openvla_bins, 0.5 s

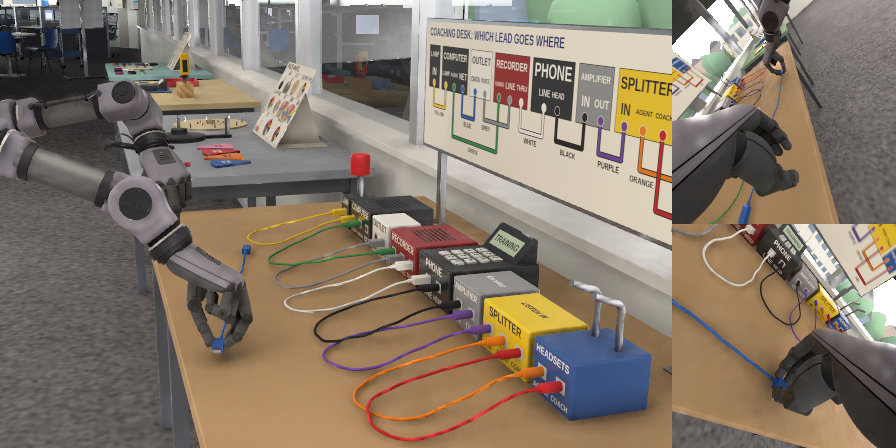R -167 162 1192, 2 100 9, 100 -2 8, 10, tips 15 34 124, 22 60 125, 5 59 125, -12 43 55, -28 40 51. L -326 -5 1576, 4 97 25, -54 -19 82, 29, tips 15 -25 125, 22 -69 125, 5 -69 125, -11 -40 66, -27 -38 60. Base. Camera 1291, 0 -97 -26

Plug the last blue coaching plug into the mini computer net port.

128 128 128 128 128 128 0 128 128 128 128 128 128 128 128 128 128 128 128 128 128 128 155 124 157 144 61 129 77 128 128 128 128 128 128 128 128 128 128 128 128 128 128 128 128 128 128
